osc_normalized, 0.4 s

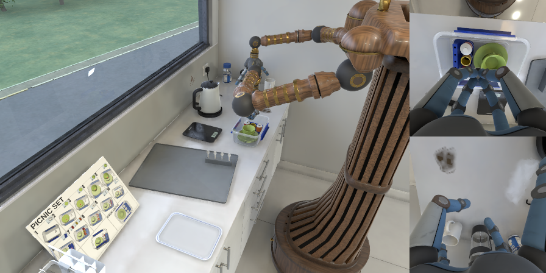R 695 -539 168, -1 2 -100, 85 -53 -2, 53, tips 0 -37 179, 146 0 158, 0 36 179, -146 0 157. L 563 -97 148, -1 0 -100, -75 66 1, 8, tips 0 14 178, 13 1 179, 0 -14 178, -15 1 178. Base. Camera 151 1445 1102, 35 -74 -57, -91 -42 -2

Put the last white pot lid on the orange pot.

[0.000, 0.000, 0.000, 0.000, 0.000, 0.000, 0.45, 0.000, 0.000, 0.000, 0.000, 0.000, 0.000, 0.000, 0.000, 0.000, 0.000, 0.000, 0.000, -0.037, -0.236, -0.031, -0.002, -0.002, -0.100, 1.00, 0.000, 0.000, 0.000, 0.000, 0.000, 0.000, 0.000, 0.000, 0.000, 0.000, 0.000, 0.000, 0.000, 0.000, 0.000]
